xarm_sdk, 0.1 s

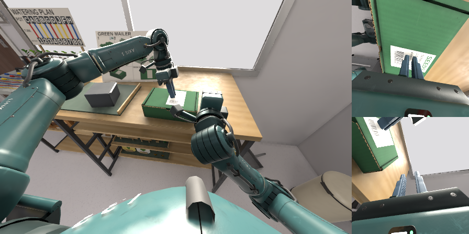R 452 -45 150, 99 -4 -14, 14 0 99, 24. L 557 89 87, -1 -24 -97, 100 -5 1, 8. Base. Head 8 43. Camera 111 12 369, 72 10 -68, 14 -99 0
right.set_servo_cartesian([452.1, -45.5, 149.7, 98.1, 0.4, 87.6])
right.set_gripper_position(183)
left.set_servo_cartesian([556.6, 89.1, 87.5, 179.7, 13.9, 87.0])
left.set_gripper_position(64)
base.move(0.0, 0.0, 0.0)
head.move(8.1, 43.0)

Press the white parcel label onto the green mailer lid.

right.set_servo_cartesian([452.5, -45.6, 149.5, 98.1, 0.4, 87.5])
left.set_servo_cartesian([551.2, 89.6, 79.9, 180.0, 13.9, 87.0])
left.set_gripper_position(70)
base.move(0.2, 0.1, 0.0)
head.move(7.9, 42.9)
